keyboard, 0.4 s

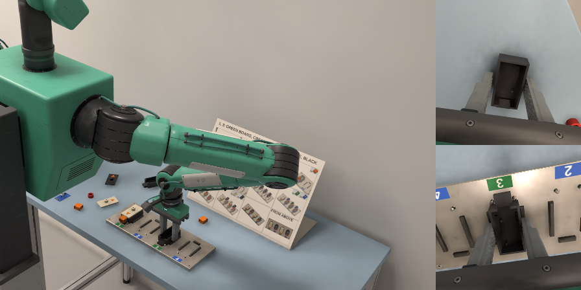R -63 1091 1340, 0 100 0, -81 0 59, 35. L -425 1106 1751, 0 100 0, -17 0 99, 42. Base. Camera 1126, 4 49 87, 100 -8 0

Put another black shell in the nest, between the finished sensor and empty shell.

R> x10 L> x41
